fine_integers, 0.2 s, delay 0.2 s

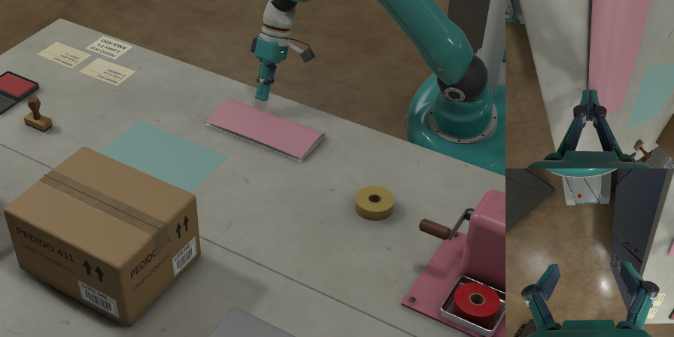R 438 15 256, 0 0 -100, 0 100 0, 96. L 474 371 45, 0 40 -92, 0 92 40, 0. Camera -430 1735 1182, 44 -63 -64, -83 -55 -2
43820,1485,25620,3,-31406,-12,9599,47381,37104,4533,77,-30718,-6418,0

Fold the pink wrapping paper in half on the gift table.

43810,1493,25623,3,-31409,-3,9600,50217,37885,4785,114,-31345,-1841,9
